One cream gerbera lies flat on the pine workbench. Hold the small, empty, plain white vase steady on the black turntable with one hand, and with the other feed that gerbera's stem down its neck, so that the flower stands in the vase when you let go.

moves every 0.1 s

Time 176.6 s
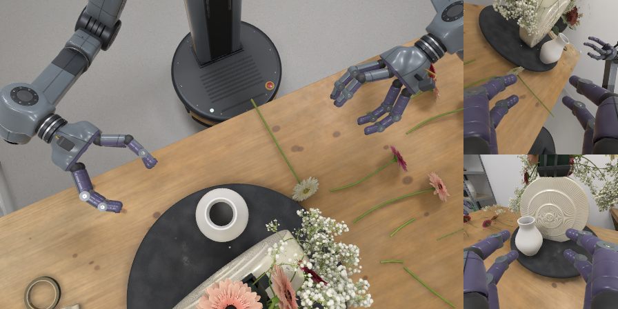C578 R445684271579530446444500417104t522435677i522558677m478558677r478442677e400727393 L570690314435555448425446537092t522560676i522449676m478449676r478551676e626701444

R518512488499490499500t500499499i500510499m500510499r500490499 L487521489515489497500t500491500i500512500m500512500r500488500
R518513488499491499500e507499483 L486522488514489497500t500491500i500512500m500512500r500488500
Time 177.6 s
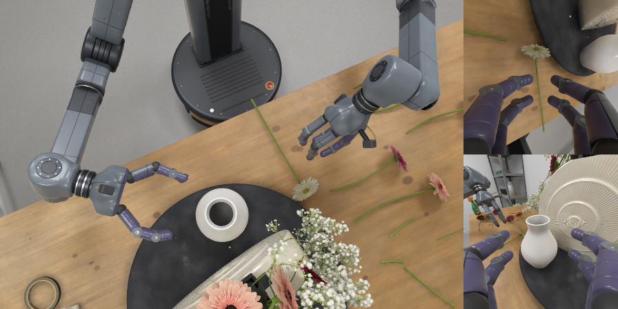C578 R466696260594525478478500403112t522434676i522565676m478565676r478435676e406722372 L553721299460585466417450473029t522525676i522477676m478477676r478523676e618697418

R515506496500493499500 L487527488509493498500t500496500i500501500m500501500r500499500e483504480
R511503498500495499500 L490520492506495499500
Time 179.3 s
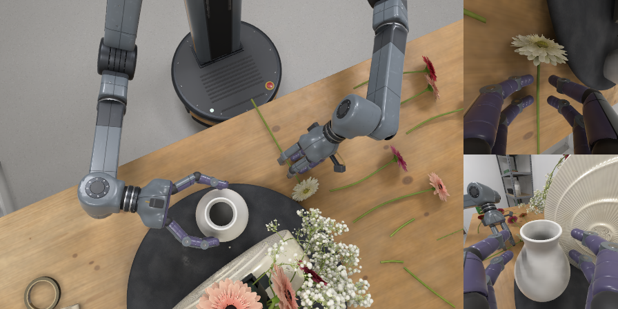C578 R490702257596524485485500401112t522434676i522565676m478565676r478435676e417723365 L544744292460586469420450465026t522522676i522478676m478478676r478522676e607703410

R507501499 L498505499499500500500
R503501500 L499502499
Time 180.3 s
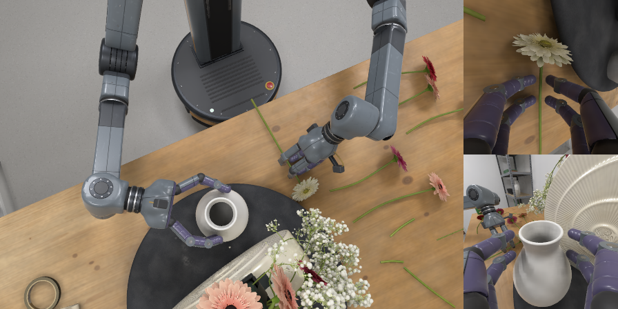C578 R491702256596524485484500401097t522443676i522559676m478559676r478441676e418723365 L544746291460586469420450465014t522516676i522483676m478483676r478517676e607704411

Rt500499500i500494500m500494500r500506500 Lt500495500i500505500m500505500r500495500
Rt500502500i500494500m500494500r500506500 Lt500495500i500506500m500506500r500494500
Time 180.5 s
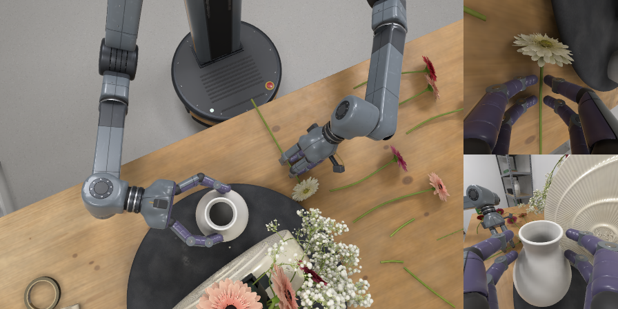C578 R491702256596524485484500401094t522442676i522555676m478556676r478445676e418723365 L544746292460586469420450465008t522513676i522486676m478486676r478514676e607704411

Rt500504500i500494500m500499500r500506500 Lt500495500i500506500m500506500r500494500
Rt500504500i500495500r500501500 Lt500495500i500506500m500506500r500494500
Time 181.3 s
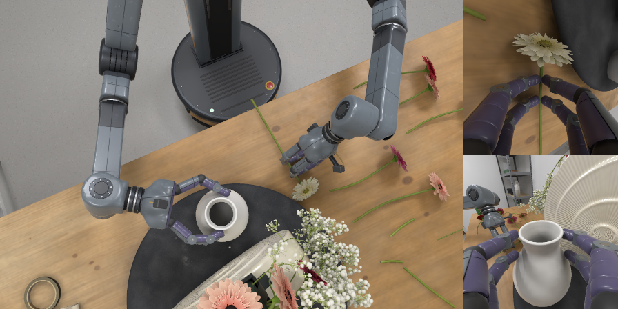C578 R491702256596524485484500401074t522452676i522545676m478556676r478446676e418723365 L544746292460586469420450465000t522510676i522490676m478490676r478510676e607704411

Rt500505500i500501500
Rt500505500
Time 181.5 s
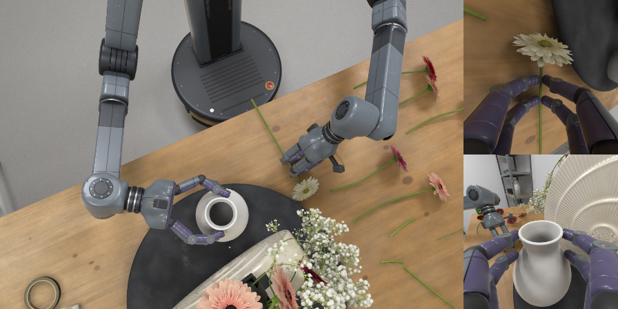C578 R491702256596524485484500401071t522455676i522545676m478555676r478446676e418723365 L544746292460586469420450465000t522510676i522491676m478490676r478510676e607704411

Rt500505500
Rt500500501
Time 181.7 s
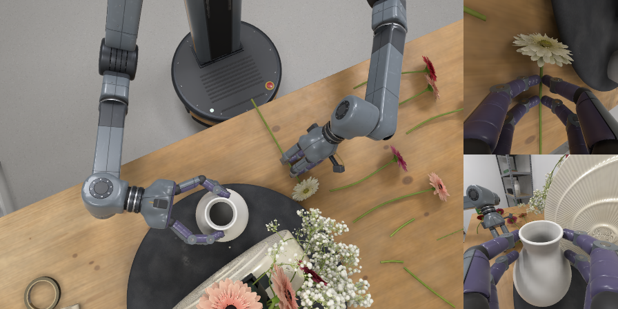C578 R491702256596524485485500401069t522458676i522546676m478556676r478446676e418723365 L544746292460586469420450465000t522510676i522491676m478490676r478510676e607704411

Rt500503499i500493499m500493500r500507500 L499495501499500500500
Rt500507499i500487499m500486500r500513500 L499488502498501500500
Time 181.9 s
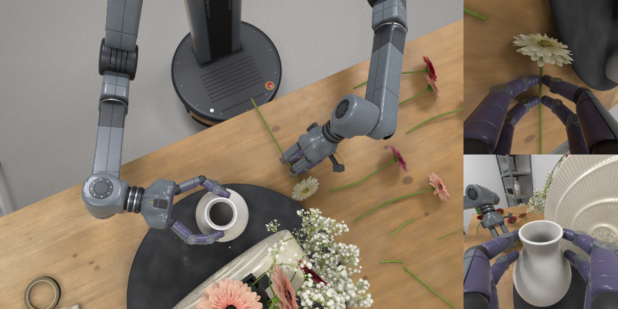C578 R491702256596524485485500401068t522457676i522545676m478554676r478447676e418723365 L544745292460586468420450466000t522510676i522490676m478490676r478510676e607704411

Rt500511498i500483498m500482499r500518499 L498474504495501499500
Rt500511498 L497460506492502498500
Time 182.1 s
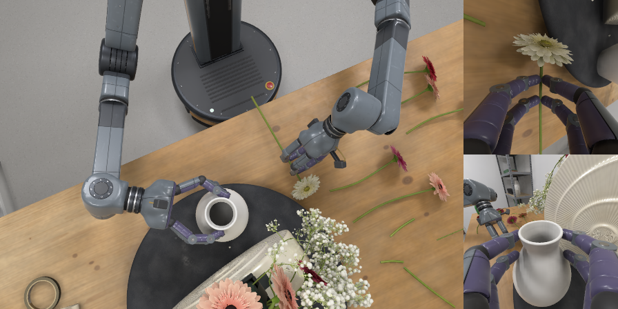C578 R491702256596524485485500401066t522458676i522543676m478553676r478448676e418723365 L543738293460585464420449469000t522510676i522490676m478490676r478510676e609703412

Ri500486498 L496451507490503497500e511492506
L495448506489503497500
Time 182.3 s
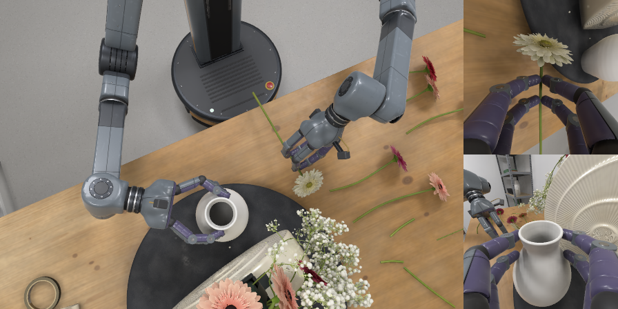C578 R491702256596525485485500401066t522458676i522543676m478553676r478448676e418723365 L543730294461583460418449474000t522510676i522490676m478490676r478510676e611701414

L494448504488503497500
L495447502487504497500
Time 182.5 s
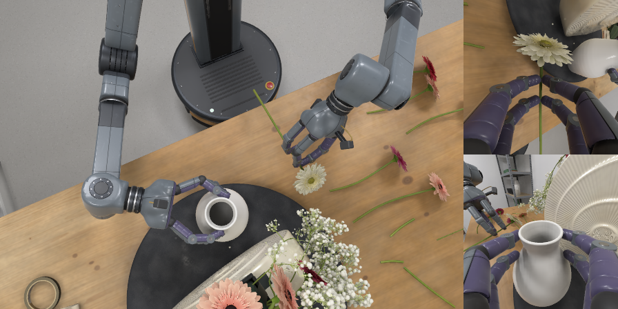C578 R491702256596524485485500401066t522458676i522543676m478553676r478448676e418723365 L541715294462579451416449482000t522510676i522490676m478490676r478510676e614699414

L494448500487504497500
L494449499486504497500
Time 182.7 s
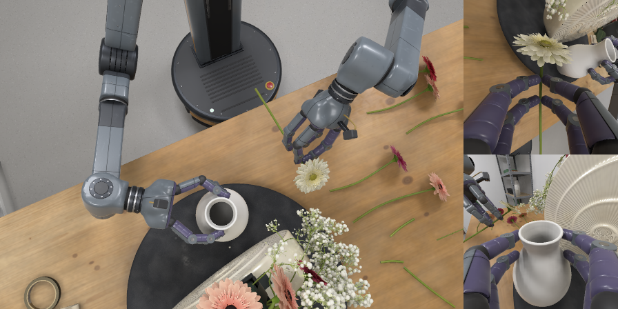C578 R491702256596525485485500401066t522458676i522543676m478553676r478448676e418723365 L540704294463574445414450490000t522510676i522490676m478490676r478510676e615696414

L494449498486504497500e504491497
L494451498486504496500e503492497
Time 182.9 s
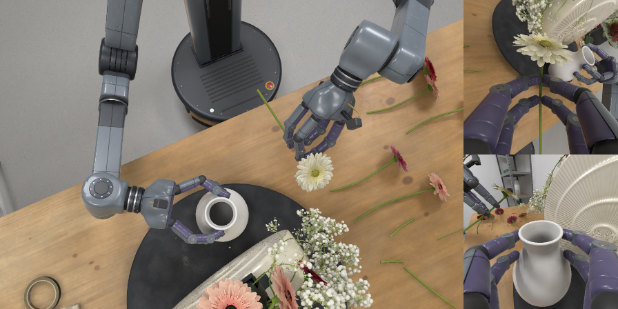C578 R491702256596525485485500401066t522458676i522543676m478553676r478448676e418723365 L539692293463569438413451498000t522510676i522490676m478490676r478510676e617694414

L494451496485504496500e503491496
L494452495484504497500
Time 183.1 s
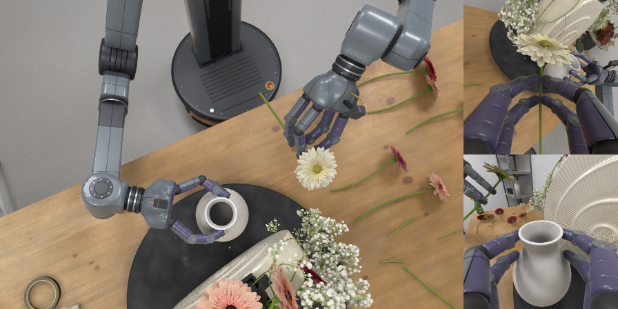C578 R491702256596525485485500401066t522458676i522543676m478553676r478448676e418723365 L537681292463563431411454506000t522510676i522490676m478490676r478510676e617691413

L494453494484504497500
L494453494484504496500
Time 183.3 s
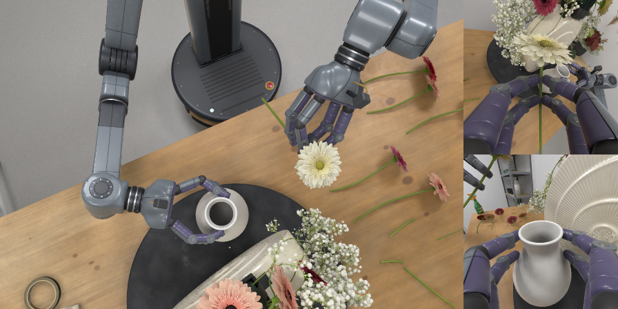C578 R491702256596525485485500401066t522458676i522543676m478553676r478448676e417723365 L536671291462555425410458514000t522510676i522490676m478490676r478510676e618689412

L493454493484504496500
L493455492483504496500
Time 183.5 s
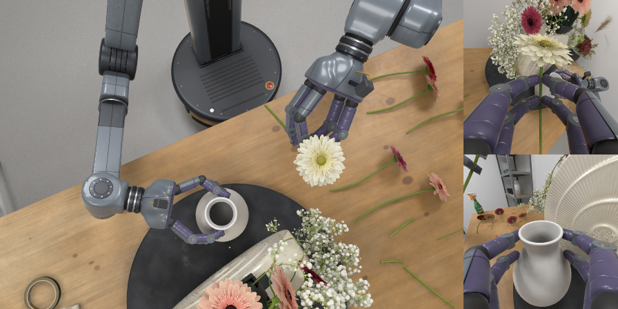C578 R491702256596525485485500401066t522458676i522543676m478553676r478448676e417723365 L534660289462547420410463522000t522510676i522490676m478490676r478510676e618687410

L491456490483504496500
L489457489483504496500
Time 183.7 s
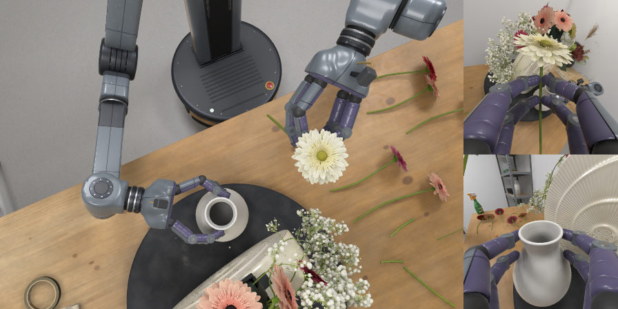C578 R491702256596525485485500401066t522458676i522543676m478553676r478448676e417723365 L532650286460538416409469529000t522510676i522490676m478490676r478510676e617685408

L485459487483504497500e491496487
L482461485484504497500e488497485
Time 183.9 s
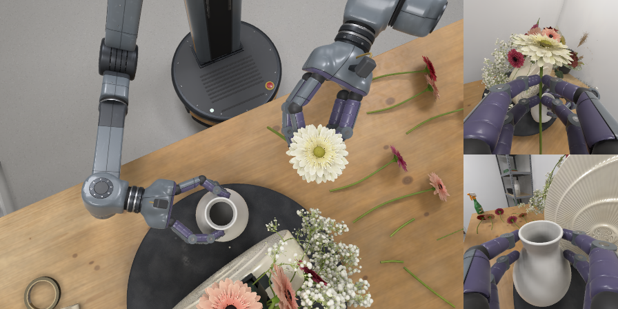C578 R491702256596525485484500401066t522458676i522543676m478553676r478448676e417723365 L528641283459528414410476535000t522510676i522490676m478490676r478510676e615683405

L477464482484504496500e486494482
L473467479483504496500e483494480
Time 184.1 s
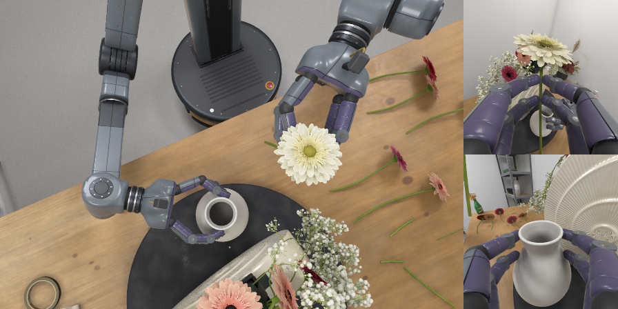C578 R491702256596525485484500401066t522458676i522543676m478553676r478448676e417723365 L523633279457519412410484541000t522510676i522490676m478490676r478510676e612682401

L469473476484504497500e480495479
L464478474486504497500e475495477
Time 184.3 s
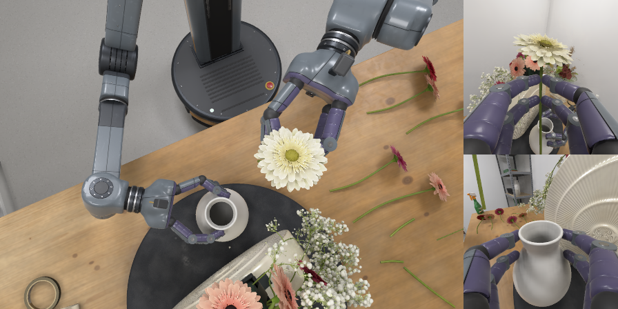C578 R491702256596525485484500401066t522458676i522543676m478553676r478448676e418723365 L516627273454511412411491545000t522510676i522490676m478490676r478510676e608680396

L461485472487503497500
L459491471489502498500
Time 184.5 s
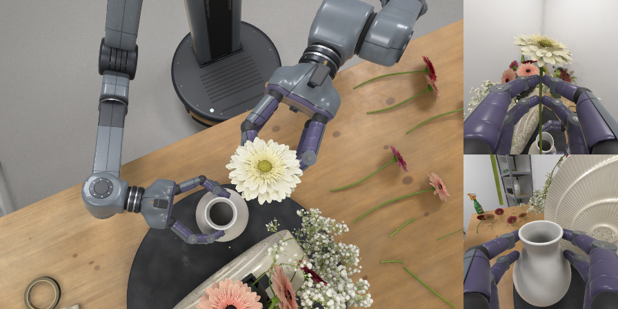C578 R491702256596525485484500401066t522458676i522543676m478553676r478448676e417723365 L507623267452504412412497548000t522510676i522491676m478490676r478510676e602679391

L462498474491502499500
L468501479493501499500
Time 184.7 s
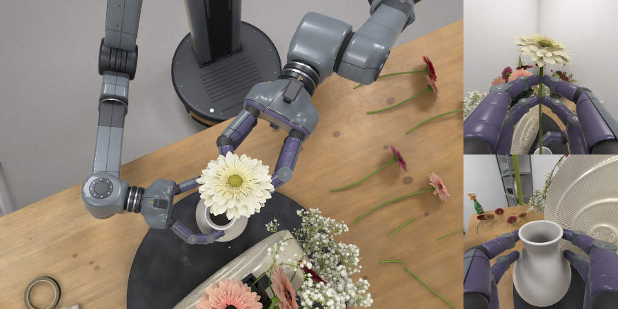C578 R491702256596525485485500401066t522458676i522543676m478553676r478448676e418723365 L499623261451499413413501549000t522510676i522491676m478490676r478510676e595677386

L477503484496500499500
L485503490498500500500
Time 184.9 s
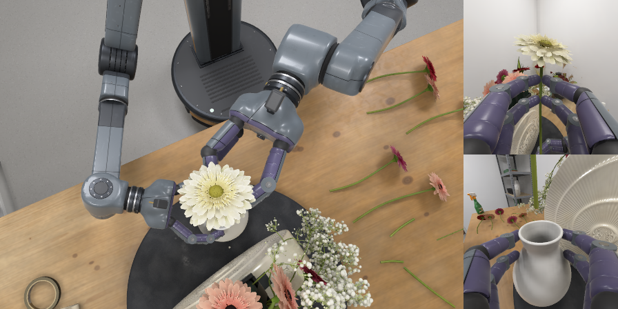C578 R491702256596525485485500401066t522458676i522543676m478553676r478448676e418723365 L494623258451497413413503549000t522510676i522491676m478490676r478510676e591677384

L493503496
L498501499
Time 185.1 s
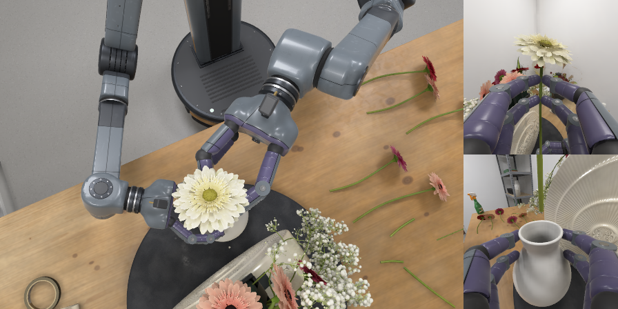C578 R491702256596525485485500401066t522458676i522543676m478553676r478448676e418723365 L493624257451497413413503549000t522510676i522491676m478490676r478510676e590677383

hold
hold
L501501500
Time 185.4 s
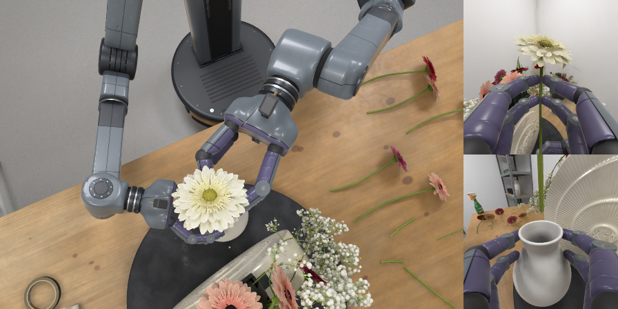C578 R491702256596525485485500401066t522458676i522543676m478553676r478448676e417723365 L493624257451497413413503549000t522510676i522491676m478490676r478510676e589677383

L502506501
L503514502499500501500
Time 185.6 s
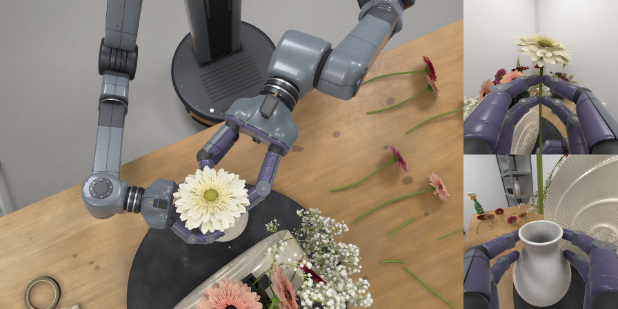C578 R491702256596525485485500401066t522458676i522543676m478553676r478448676e418723365 L493625258451497413413503549000t522510676i522491676m478490676r478510676e590677383

L505525502498501503500
L508535503498501504500
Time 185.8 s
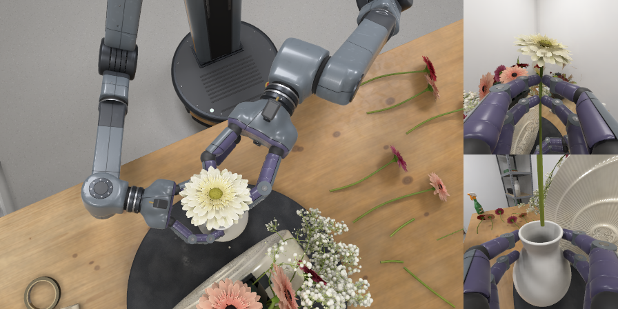C578 R491702256596525485485500401066t522458676i522543676m478553676r478448676e418723365 L495632258451494413413501549000t522510676i522491676m478490676r478510676e591681385

L511541504498500505500
L511543506497499507500
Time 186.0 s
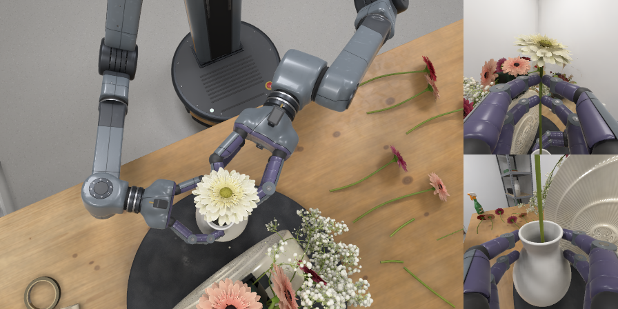C578 R491702256596525485485500401066t522458676i522543676m478553676r478448676e417723365 L497641259451491413413498549000t522510676i522491676m478490676r478510676e592688389

L511543505497499508500
L510543505497500507500
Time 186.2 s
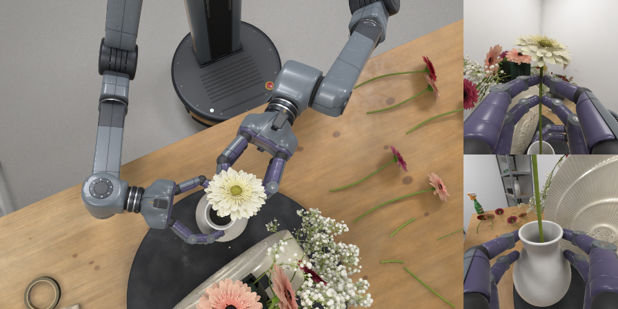C578 R491702256596525485485500401066t522458676i522543676m478553676r478448676e417723365 L499650260452486413413494549000t522510676i522491676m478490676r478510676e592697394

L509542504496500507500
L507541503496500506500
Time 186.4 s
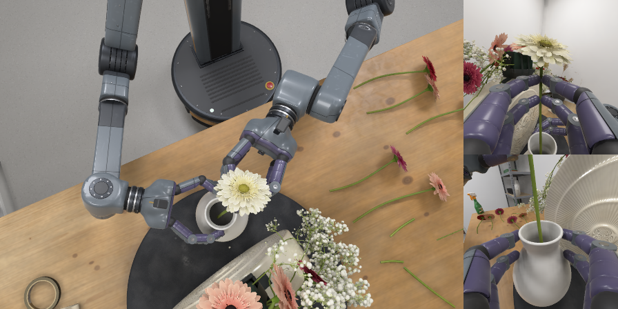C578 R491702256596525485485500401066t522458676i522543676m478553676r478448676e418723365 L501659261453481414413491549000t522510676i522491676m478490676r478510676e593703399

L505539502497499505500
L504535502498499505500
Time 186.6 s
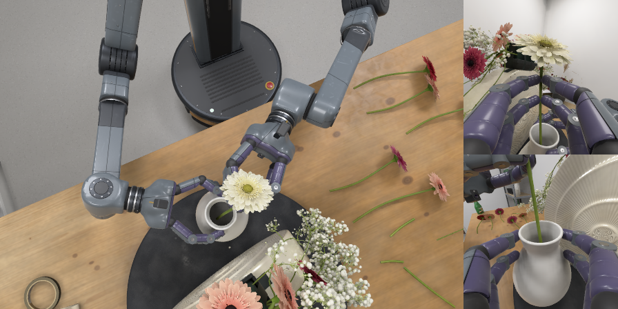C578 R491702256596525485485500401066t522458676i522543676m478553676r478448676e417723365 L502667262455478414413489549000t522510676i522491676m478490676r478510676e592708402

L502531502498500505500
L502526501498500504500
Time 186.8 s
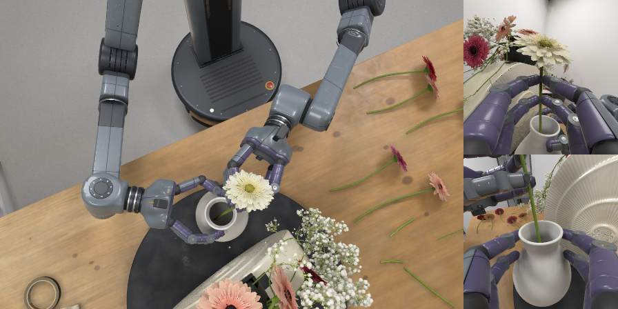C578 R491702256596525485485500401066t522458676i522543676m478553676r478448676e418723365 L503674262455475414414487549000t522510676i522491676m478490676r478510676e591711405

L502520500
L501514501499500501500
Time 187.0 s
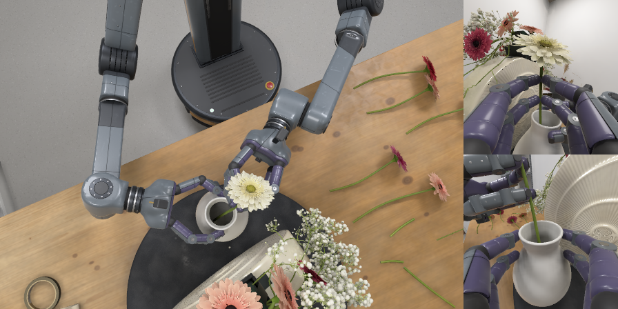C578 R491702256596525485485500401066t522458676i522543676m478553676r478448676e418723365 L503677262456473414414486549000t522510676i522491676m478490676r478510676e590713406

L500510501500500501500
L500506500500500501500
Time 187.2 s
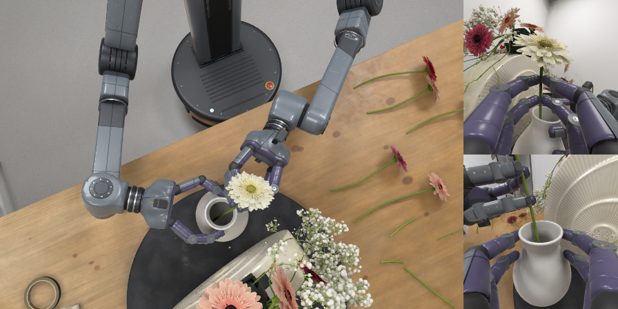C578 R491702256596525485485500401066t522458676i522543676m478553676r478448676e418723365 L503680262456473414414485549000t522510676i522491676m478490676r478510676e590714407

hold
L500500500
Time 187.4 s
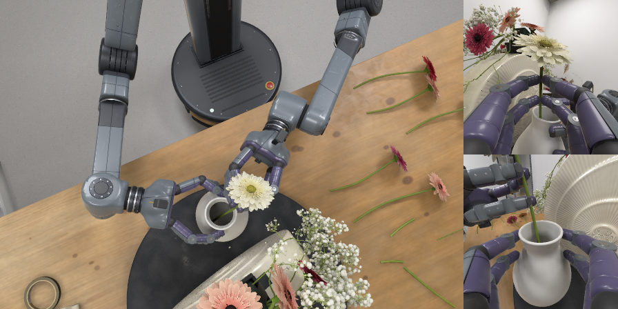C578 R491702256596525485485500401066t522458676i522543676m478553676r478448676e418723365 L503680262456473414414485549000t522510676i522491676m478490676r478510676e590714407

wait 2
Lt500494498i500507497m500508497r500493497
Lt500499500i500501500m500501500r500499500
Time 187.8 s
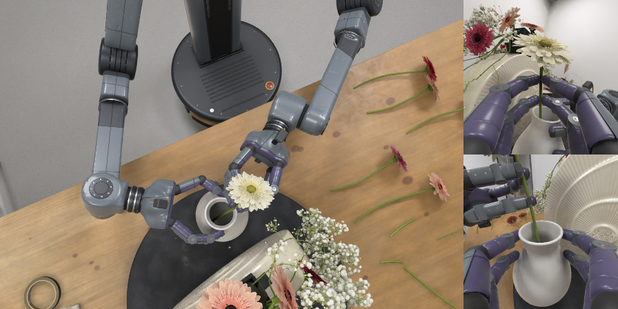C578 R491702256596525485485500401066t522458676i522543676m478553676r478448676e418723365 L503680262456473414414485549001t522510676i522490676m478490676r478510676e590714407

Lt500502500i500499500m500499500r500501500
Lt500503500i500498500m500497500r500502500
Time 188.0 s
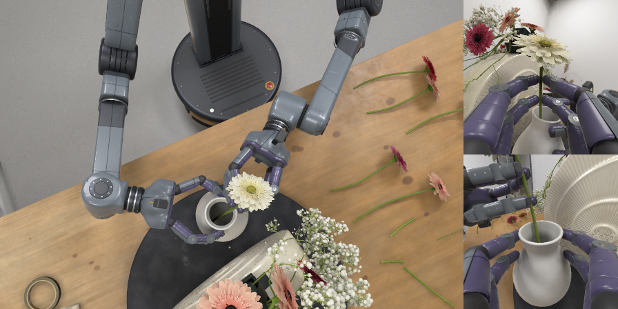C578 R491702256596525485485500401066t522458676i522543676m478553676r478448676e418723365 L503680262456473414414485549004t522512676i522489677m478489677r478511676e590714407

Lt500504499i500497499m500496499r500503499
Lt500508499i500492499m500492499r500508499
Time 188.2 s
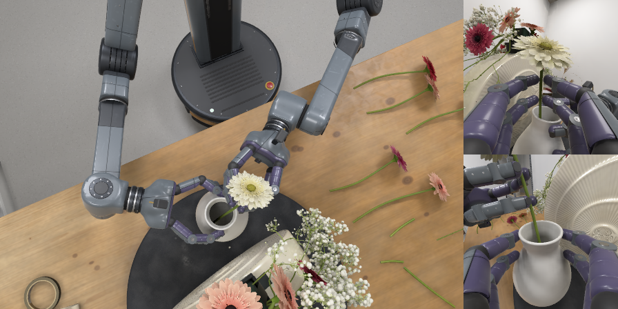C578 R491702256596525485485500401066t522458676i522543676m478553676r478448676e418723365 L503680262456473414414485549008t522514676i522487676m478487676r478513676e590714407

Lt500515500i500485500m500485500r500515500
Lt500516500i500482500m500483500r500518500
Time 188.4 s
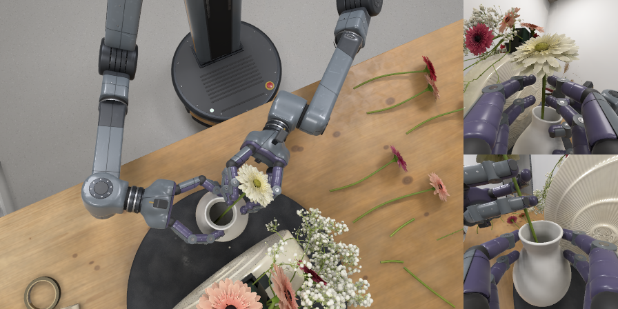C578 R491702256596525485485500401066t522458676i522543676m478553676r478448676e418723365 L503680262456473414414485549026t522523676i522479676m478478676r478521676e590714407

hold
Lr500507500
